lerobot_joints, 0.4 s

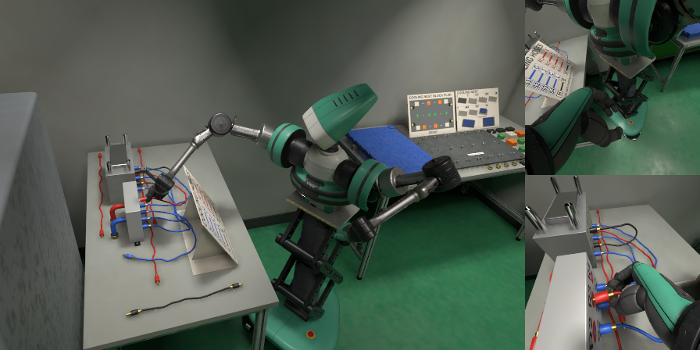R joints -58 135 16 72 -89 70 1, 495 -600 974, 42 -40 -82, -83 -53 -16, 0, tips 9 40 123, 24 55 126, 5 50 125, -10 42 57, -22 42 51. L joints -2 132 0 117 -20 88 94, 253 291 1143, -35 20 -92, 32 94 9, 29, tips 15 -25 124, 24 -69 125, 7 -68 125, -10 -40 66, -21 -39 60. Torso joints 322. Base. Camera 1270 645 2093, -65 -51 -56, -65 76 8
{"right_j1.pos": -57.5, "right_j2.pos": 134.7, "right_j3.pos": 15.7, "right_j4.pos": 72.2, "right_j5.pos": -89.0, "right_j6.pos": 70.1, "right_j7.pos": 0.8, "right_grip.pos": 0, "right_thumb_x.pos": 9.4, "right_thumb_y.pos": 39.9, "right_thumb_z.pos": 122.8, "right_index_x.pos": 23.9, "right_index_y.pos": 54.9, "right_index_z.pos": 125.9, "right_middle_x.pos": 5.5, "right_middle_y.pos": 49.5, "right_middle_z.pos": 124.7, "right_ring_x.pos": -9.9, "right_ring_y.pos": 42.2, "right_ring_z.pos": 56.5, "right_little_x.pos": -21.9, "right_little_y.pos": 41.6, "right_little_z.pos": 51.0, "left_j1.pos": -2.2, "left_j2.pos": 131.8, "left_j3.pos": 0.0, "left_j4.pos": 117.4, "left_j5.pos": -20.1, "left_j6.pos": 87.8, "left_j7.pos": 94.1, "left_grip.pos": 30, "left_thumb_x.pos": 15.2, "left_thumb_y.pos": -24.9, "left_thumb_z.pos": 124.2, "left_index_x.pos": 24.1, "left_index_y.pos": -68.8, "left_index_z.pos": 124.8, "left_middle_x.pos": 6.5, "left_middle_y.pos": -68.4, "left_middle_z.pos": 125.3, "left_ring_x.pos": -9.9, "left_ring_y.pos": -40.1, "left_ring_z.pos": 66.2, "left_little_x.pos": -21.2, "left_little_y.pos": -38.9, "left_little_z.pos": 59.9, "t1.pos": 321.8, "forward.pos": 0.0, "left.pos": 0.0, "turn_left.pos": 0.0}

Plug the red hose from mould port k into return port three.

{"right_j1.pos": -58.1, "right_j2.pos": 134.8, "right_j3.pos": 15.9, "right_j4.pos": 71.0, "right_j5.pos": -89.1, "right_j6.pos": 69.6, "right_j7.pos": 0.3, "right_grip.pos": 0, "right_thumb_x.pos": 16.3, "right_thumb_y.pos": 50.3, "right_thumb_z.pos": 119.8, "right_index_x.pos": 22.3, "right_index_y.pos": 46.3, "right_index_z.pos": 122.6, "right_middle_x.pos": 5.1, "right_middle_y.pos": 43.3, "right_middle_z.pos": 121.6, "right_ring_x.pos": -10.1, "right_ring_y.pos": 42.3, "right_ring_z.pos": 56.1, "right_little_x.pos": -21.6, "right_little_y.pos": 41.7, "right_little_z.pos": 50.6, "left_j1.pos": -2.6, "left_j2.pos": 132.0, "left_j3.pos": 0.3, "left_j4.pos": 117.3, "left_j5.pos": -20.0, "left_j6.pos": 87.8, "left_j7.pos": 94.1, "left_grip.pos": 30, "left_thumb_x.pos": 15.2, "left_thumb_y.pos": -24.7, "left_thumb_z.pos": 124.2, "left_index_x.pos": 24.3, "left_index_y.pos": -68.6, "left_index_z.pos": 124.9, "left_middle_x.pos": 6.5, "left_middle_y.pos": -69.1, "left_middle_z.pos": 125.4, "left_ring_x.pos": -10.0, "left_ring_y.pos": -40.1, "left_ring_z.pos": 66.3, "left_little_x.pos": -21.0, "left_little_y.pos": -39.5, "left_little_z.pos": 59.3, "t1.pos": 322.1, "forward.pos": 0.1, "left.pos": 0.1, "turn_left.pos": 0.0}
